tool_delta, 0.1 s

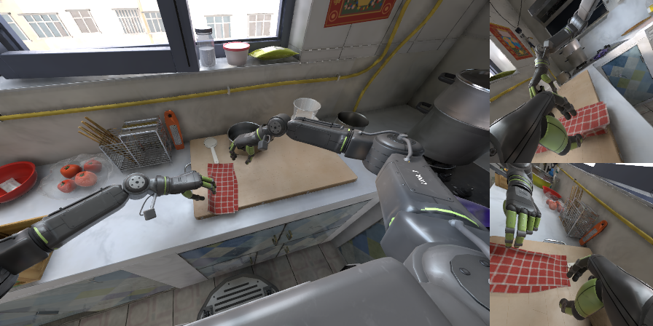R -16 492 463, -15 99 -6, -91 -11 40, 41, tips 15 19 124, 24 75 125, 6 75 125, -10 40 66, -22 39 60. L -139 527 318, 44 89 13, -81 46 -37, 35, tips 15 -22 125, 24 -72 126, 6 -72 125, -10 -41 66, -22 -39 60. Base. Head -15 48. Camera 605, 0 74 67, 100 0 0

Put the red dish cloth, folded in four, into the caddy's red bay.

R499490499497501507501t500500500i500500500m500500500r500500500l500500500 L494505485497499488503t500502500i500499500m500499500r500500500l500500500 B500500500 E499500
